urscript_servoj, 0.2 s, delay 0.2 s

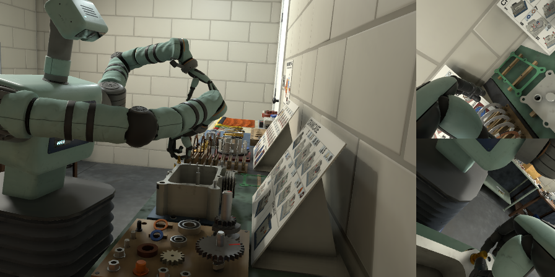R joints 99 -1 -59 57 156 -122 -44, 363 175 964, 0 0 -100, -97 23 0, 3, tips 15 25 90, 16 45 92, 6 36 62. L joints 88 136 -56 128 130 -79 54, 352 424 1132, 0 0 -100, -99 -16 0, 81, tips 13 10 103, 18 -89 104, 3 -90 105. Torso joints 201. Camera 741 -872 1241, -26 95 -18, 96 28 6
servoj([1.7366, -0.0179, -1.0309, 0.9904, 2.7146, -2.1238, -0.7660]) # right
rq_move(245) # right
set_thumb([0.015, 0.025, 0.090]) # right
set_index([0.016, 0.045, 0.092]) # right
set_middle([0.006, 0.036, 0.062]) # right
servoj([1.5412, 2.3769, -0.9822, 2.2376, 2.2683, -1.3812, 0.9360]) # left
rq_move(0) # left
set_thumb([0.013, 0.010, 0.103]) # left
set_index([0.018, -0.089, 0.104]) # left
set_middle([0.003, -0.090, 0.105]) # left
set_torso([0.201])

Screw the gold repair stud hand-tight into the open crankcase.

servoj([1.6882, 0.0527, -1.0209, 1.1241, 2.5780, -1.9429, -0.6556]) # right
rq_move(255) # right
set_thumb([0.016, 0.036, 0.086]) # right
set_index([0.018, 0.037, 0.087]) # right
set_middle([0.006, 0.036, 0.058]) # right
servoj([1.5394, 2.3747, -0.9770, 2.2392, 2.2685, -1.3842, 0.9417]) # left
